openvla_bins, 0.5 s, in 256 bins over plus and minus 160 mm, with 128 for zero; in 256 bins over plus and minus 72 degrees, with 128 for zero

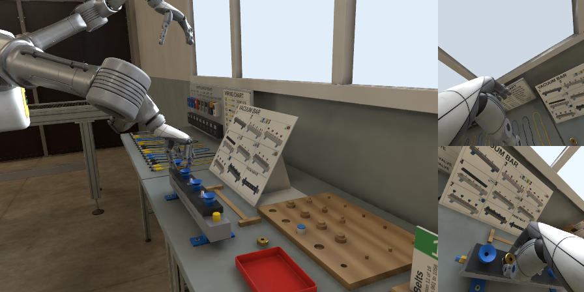R -123 65 1068, 5 97 23, 100 -6 2, 10, tips 16 32 134, 16 71 135, 7 47 72, -11 44 63. L -163 -405 1277, 4 97 24, -84 17 -51, 104, tips 9 10 133, 25 -112 135, 6 -113 135, -11 -113 131. Camera 415, -5 -97 -24

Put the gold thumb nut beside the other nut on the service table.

128 128 128 124 48 108 0 128 128 127 128 128 128 128 129 126 127 129 126 128 128 128 128 128 128 255 128 128 128 128 128 128 128 128 128 128 128 128
